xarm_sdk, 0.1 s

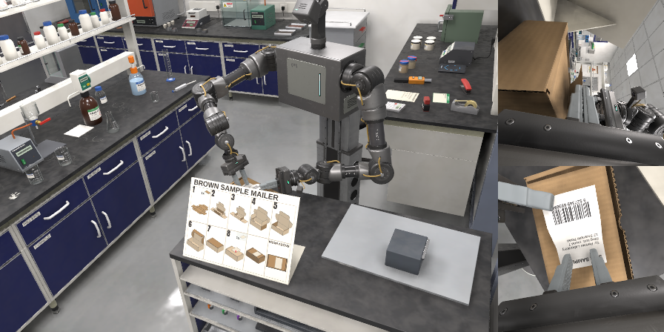R 521 -27 975, -4 37 -93, 100 3 -3, 30. L 490 62 988, 91 -41 -1, -7 -16 98, 0. Base. Camera 1415 1117 1995, -53 -65 -54, -73 68 -9
right.set_servo_cartesian([521.1, -26.7, 974.8, -177.9, -21.8, 91.2])
right.set_gripper_position(231)
left.set_servo_cartesian([489.8, 62.1, 988.0, 90.3, -10.2, 65.8])
left.set_gripper_position(0)
base.move(0.0, 0.0, 0.0)

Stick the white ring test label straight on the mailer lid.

right.set_servo_cartesian([521.2, -27.2, 972.2, -177.9, -21.7, 91.2])
left.set_servo_cartesian([489.9, 63.2, 987.9, 90.2, -10.1, 65.8])
left.set_gripper_position(62)
